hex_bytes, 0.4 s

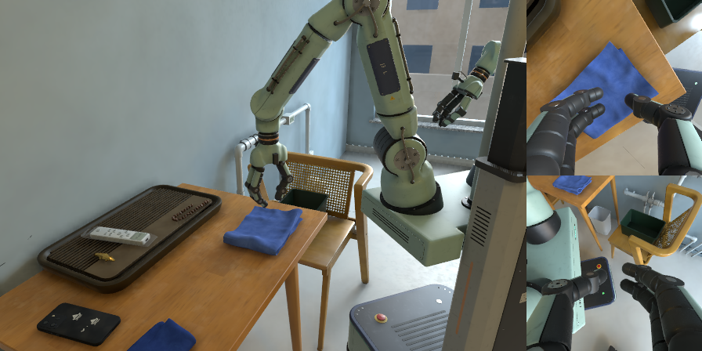R 644 412 1369, -59 80 -12, -5 11 99, 23, tips 0 -23 176, 15 22 178, -15 21 178. L 1 535 1042, 0 100 0, 89 0 46, 34, tips 0 29 176, 15 -27 178, -15 -27 178. Camera 1384, -1 41 91, 100 4 0

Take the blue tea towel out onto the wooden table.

800800800800800800DA28008008008008008008008008008788BB85E7F0807277C77800800800800800800800800800
